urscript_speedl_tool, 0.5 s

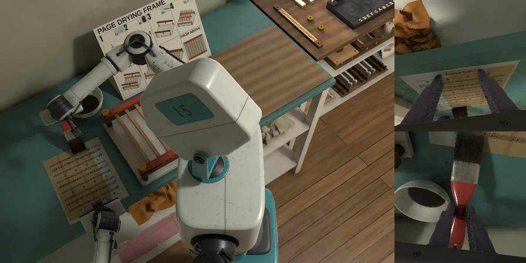R -497 1316 928, -26 84 47, -87 0 -49, 23. L -361 1420 633, -33 76 56, -87 0 -50, 66. Base. Camera 1438, -1 84 55, 100 2 0

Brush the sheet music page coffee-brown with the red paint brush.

speedl(in_tool([-0.040, 0.000, 0.024, 0.00, -0.05, 0.00]), a=5) # right
rq_move(236) # right
speedl(in_tool([0.000, 0.000, 0.000, 0.00, 0.00, 0.00]), a=5) # left
rq_move(124) # left
set_base([0.000, 0.000, 0.000])
